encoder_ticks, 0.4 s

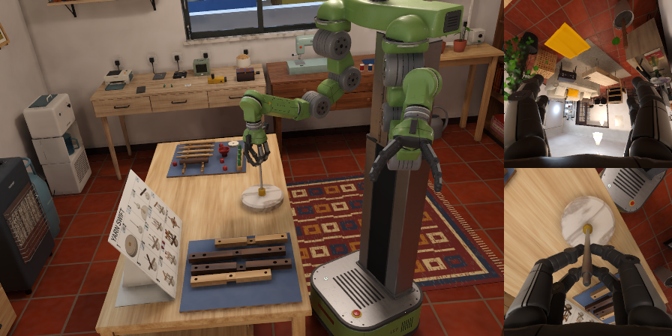R joints -6 -25 75 64 118 150 3, 464 -149 198, 0 0 -100, -52 85 0, 3, tips 18 -10 145, 18 9 145, -18 5 145, -18 -4 145. L joints 57 0 60 101 128 154 19, 394 575 469, 54 47 -70, -65 76 0, 126, tips 18 74 147, 18 -74 147, -18 -74 147, -18 74 147. Torso joints 828. Base. Camera 1060 1239 1032, -33 -80 -50, -90 42 -7
1980,1767,2896,2777,3395,3756,2080,3,18,-10,145,18,9,145,-18,5,145,-18,-4,145,2692,2052,2726,3197,3501,3799,2269,126,18,74,147,18,-74,147,-18,-74,147,-18,74,147,828,0,0,2048

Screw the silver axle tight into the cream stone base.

2006,1764,2891,2791,3389,3761,2636,0,18,14,132,18,-25,124,-18,-28,122,-18,29,122,2695,2052,2726,3197,3503,3800,2268,126,18,74,147,18,-74,147,-18,-74,147,-18,74,147,829,0,0,2048
